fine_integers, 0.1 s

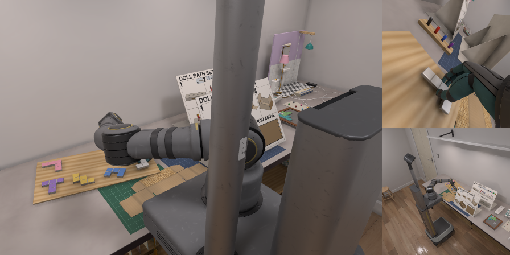R 530 -6 27, 0 0 -100, -13 -99 0, 19, tips 13 23 104, 18 54 105, 3 54 105. Base. Camera -283 403 636, 69 -55 -46, -62 -79 1
53033,-611,2679,-31345,2092,14,1858,1310,2295,10412,1765,5408,10493,331,5418,10534,0,0,0

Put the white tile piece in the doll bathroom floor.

53004,-566,5687,-31365,1964,14,378,1399,3408,10130,1694,4715,10298,347,4930,10329,3,26,-1
